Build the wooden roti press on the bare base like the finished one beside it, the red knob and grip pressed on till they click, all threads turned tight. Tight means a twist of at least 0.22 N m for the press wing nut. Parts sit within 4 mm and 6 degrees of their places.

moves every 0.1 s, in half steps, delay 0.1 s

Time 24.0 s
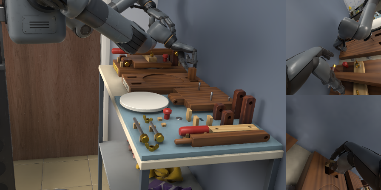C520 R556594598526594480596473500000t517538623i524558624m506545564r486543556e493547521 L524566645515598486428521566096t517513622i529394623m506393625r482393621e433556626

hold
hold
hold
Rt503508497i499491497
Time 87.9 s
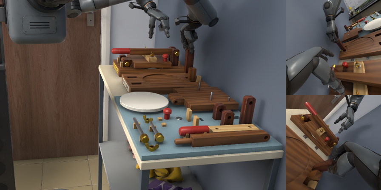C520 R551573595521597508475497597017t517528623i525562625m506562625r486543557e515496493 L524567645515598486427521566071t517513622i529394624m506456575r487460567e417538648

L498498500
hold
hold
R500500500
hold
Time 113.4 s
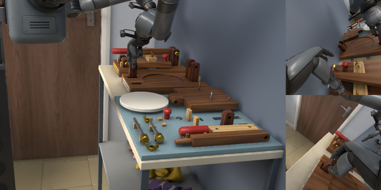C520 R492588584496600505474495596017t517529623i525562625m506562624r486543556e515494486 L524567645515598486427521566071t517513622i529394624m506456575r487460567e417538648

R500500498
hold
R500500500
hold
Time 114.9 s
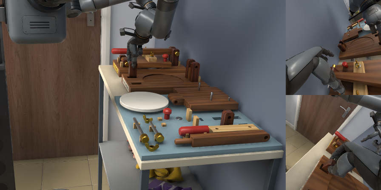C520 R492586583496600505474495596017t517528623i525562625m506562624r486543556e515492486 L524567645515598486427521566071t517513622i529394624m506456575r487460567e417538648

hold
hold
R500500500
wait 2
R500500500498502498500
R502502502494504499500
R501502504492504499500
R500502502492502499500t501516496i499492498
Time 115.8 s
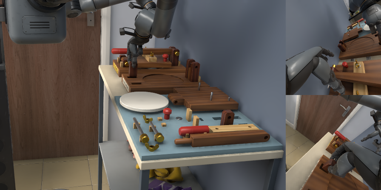C520 R492587583497600502475497597017t517528623i525562625m506562624r486543556e514490488 L524567645515598486427521566071t517513622i529394624m506456575r487460567e417538648

R500504502
R502510500
R500512498
R500512498
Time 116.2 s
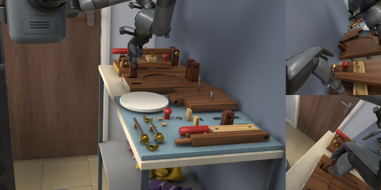C520 R492588584497600499476501597017t516529623i525562625m506562624r486543556e514489491 L524567645515598486427521566071t517513622i529394624m506456575r487460567e417538648

R500510500
R500510500
R502510500
R502510500
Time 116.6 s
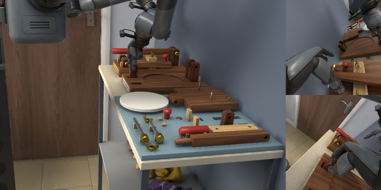C520 R492591584497600499476501597017t516529623i525562625m506562624r486543556e514491491 L524567645515598486427521566071t517513622i529394624m506456575r487460567e417538648

R502508502
R502508502
R500510500
R500510500
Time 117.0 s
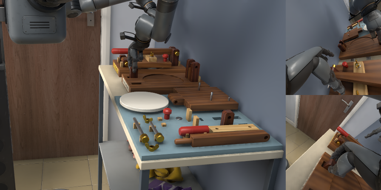C520 R492593584497600499476500597017t516529623i525562625m506562624r486543556e514492492 L524567645515598486427521566071t517513622i529394624m506456575r487460567e417538648

R500510500
R500510500
hold
R500500500
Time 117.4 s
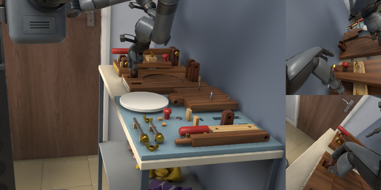C520 R493595584497600499476500597017t516529623i525562625m506562624r486543556e515494492 L524567645515598486427521566071t517513622i529394624m506456575r487460567e417538648

R500500500
hold
hold
hold
hold
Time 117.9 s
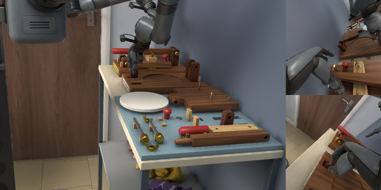C520 R493594584497600499476500597017t516528623i525562625m506562625r486543556e515494492 L524567645515598486427521566071t517513622i529394624m506456575r487460567e417538648

R500498500t502513497i499493498m500494498
Rt501505499i500497499m500498499
Rt500499500i500501500m500501500
Rt500499500
Rt500498500i500502500m500502500
Rt500498500i500502500m500502500
Rt500495500i501506500m500505500r500500501
Rt500495500i501507500m500506500r500499505
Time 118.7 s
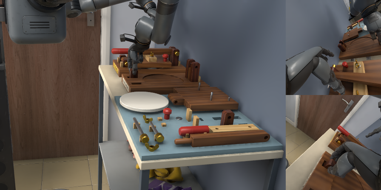C520 R493594584497600499476500597022t516526624i525564625m506565625r486543556e515494492 L524567645515598486427521566071t517513622i529394624m506456575r487460567e417538648

Rt500498500r500497506
R500496498m500503500r500498507
R500480498r500499505
R501464496r500500504
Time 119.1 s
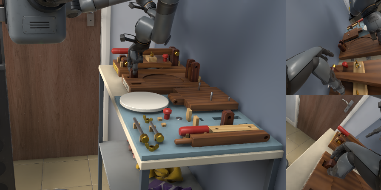C520 R493594584497600499476500597032t516522624i526571625m506571625r487540562e514493492 L524567645515598486427521566071t517513622i529394624m506456575r487460567e417538648

R515454479
R532458458t501499500
R554474431
R568492410
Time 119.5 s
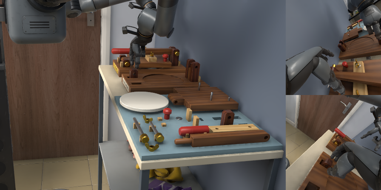C520 R496586580498600499476500597032t516523624i526571625m506571625r487540566e514489484 L524567646515598486427521566071t517513622i529394624m506456575r487460567e417538648

R575504403
R573506403
R572504405
R572504405500500500500
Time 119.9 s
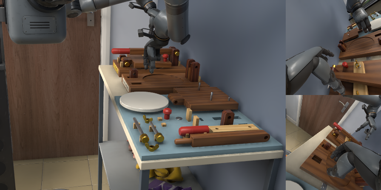C520 R511585560497600500476500597033t517522624i526571625m506571625r487540566e511494462 L524567645515598486428521566071t517513622i529394624m506456575r487460567e417538648

R574504405
R573506403500500502500
R573504403
R574504405500500500500
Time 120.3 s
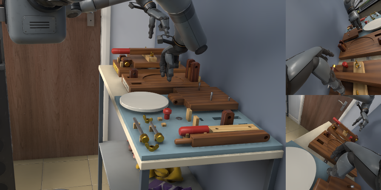C520 R527586539497600500476499597033t517522624i526571625m506571625r487540566e504498446 L524567645515598486427521566071t517513622i529394624m506456575r487460567e417538648

R574504405
R572504405502500500500
R572504405
R572504407
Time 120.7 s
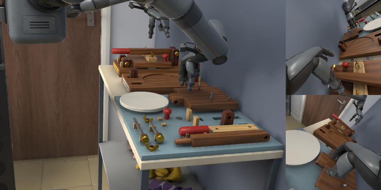C520 R543587518497600501476498597033t517522624i526571625m506571625r487540566e500500440 L524567645515598486427521566071t517513622i529394624m506456575r487460567e417538648

R574504405
R572504407
R565504414e512518514
R557502426500500498500e515516518
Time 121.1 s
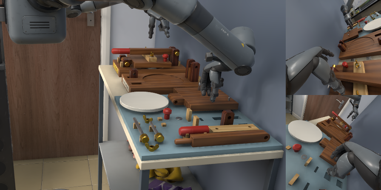C520 R559588498496600502476497597033t517522624i526571625m506571625r487540566e500504439 L524567645515598486427521566071t517513622i529394624m506456575r487460567e417538648

R546500444
R530500461
R515500479
R505500493500500500500
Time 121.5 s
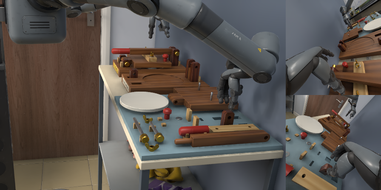C520 R569588485497600503476497597033t517522624i526571625m506571625r487540566e503507443 L524567645515598486427521566071t517513622i529394624m506456575r487460567e417538648

hold
hold
hold
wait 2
R498514502500498500500
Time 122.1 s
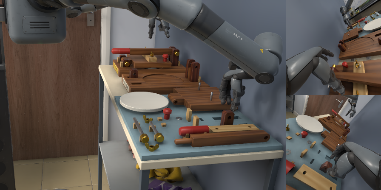C520 R570588484497600503476497597033t517522624i526571625m506571625r487540566e503508443 L524567645515598486427521566071t517513622i529394624m506456575r487460567e417538648

R499528504
R500532502
R502528502t500503500i500496500m500497500
R500522500t500506500i499493500m500495500
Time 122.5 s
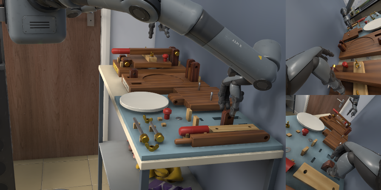C520 R570594484497600503475497597033t517522624i526571625m506571625r487540566e504511444 L524567645515598486427521566071t517513622i529394624m506456575r487460567e417538648

R498514500m500495500
R498506500t500505500i499493500m500495500
Rt500504500i499493500m500495500
Rt500504500i499493500m500495500
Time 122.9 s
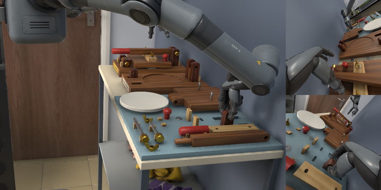C520 R570596484497600503475497597020t517527624i525564625m506565625r487540566e504512445 L524567645515598486427521566071t517513622i529394624m506456575r487460567e417538648

Rt500500499i500499499m500497500
Rt500507498i500495498m500498499
Rt501514496i499492497m500496497r500500497
Rt502519495i499490497m500494497
